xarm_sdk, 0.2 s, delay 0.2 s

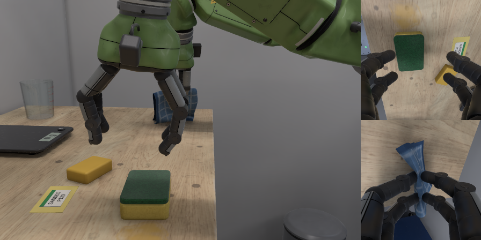R 546 -238 96, 11 -44 -89, 21 -87 45, 0, tips 18 -9 145, 18 8 145, -18 9 145, -18 -8 145. L 557 200 115, 14 -11 -98, 99 6 14, 71, tips 18 43 147, 18 -44 147, -18 -44 147, -18 44 147. Camera 461 593 240, 9 -96 -26, -100 -9 0
right.set_servo_cartesian([546.4, -237.7, 96.2, 153.1, 0.1, 13.7])
right.set_gripper_position(3)
right.move_thumb(18.3, -8.7, 145.1)
right.move_index(18.4, 7.8, 144.7)
right.move_middle(-18.4, 8.7, 145.3)
right.move_ring(-18.4, -8.0, 145.1)
left.set_servo_cartesian([557.4, 200.2, 114.9, 172.1, 6.9, 92.6])
left.set_gripper_position(481)
left.move_thumb(18.4, 43.5, 146.6)
left.move_index(18.4, -43.9, 146.9)
left.move_middle(-18.4, -43.9, 146.8)
left.move_ring(-18.4, 43.8, 146.9)

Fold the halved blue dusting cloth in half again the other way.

right.set_servo_cartesian([532.0, -175.1, 55.0, 145.6, 0.0, 13.6])
right.set_gripper_position(0)
right.move_thumb(18.2, -1.9, 142.2)
right.move_index(18.4, -1.3, 140.6)
right.move_middle(-18.4, -1.7, 140.7)
right.move_ring(-18.4, 1.6, 141.7)
left.set_servo_cartesian([557.9, 200.1, 114.7, 172.1, 6.9, 92.6])
left.set_gripper_position(484)
left.move_thumb(18.4, 43.7, 146.6)
left.move_index(18.4, -44.2, 146.9)
left.move_middle(-18.4, -44.3, 146.8)
left.move_ring(-18.4, 44.2, 146.9)
